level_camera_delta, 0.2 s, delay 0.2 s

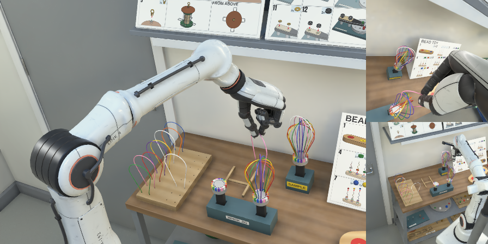R 105 737 965, -5 100 0, 95 4 32, 0, tips 22 56 176, 23 76 178, 9 62 98, -14 59 87, -31 57 78. Base. Camera 1098, -8 57 81, 99 14 0

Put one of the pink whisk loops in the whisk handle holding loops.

R496551498501511500501t501504499i501497499m500500500r500500501l500500500 B500500500
